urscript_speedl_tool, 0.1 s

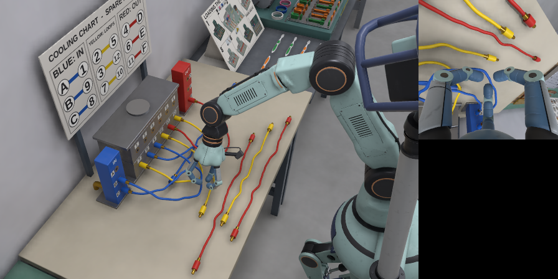R -22 1059 823, -14 94 -31, -40 -34 -85, 20, tips 0 -18 132, 16 9 133, -15 9 133. Base. Camera 2014, -1 72 69, 100 1 0

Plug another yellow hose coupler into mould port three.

speedl(in_tool([0.021, -0.005, 0.121, -0.06, 0.08, -0.24]), a=5)
rq_move(219)
set_thumb([0.000, 0.000, 0.000])
set_index([0.000, 0.000, 0.000])
set_middle([0.000, 0.000, 0.000])
set_base([0.000, 0.000, 0.00])
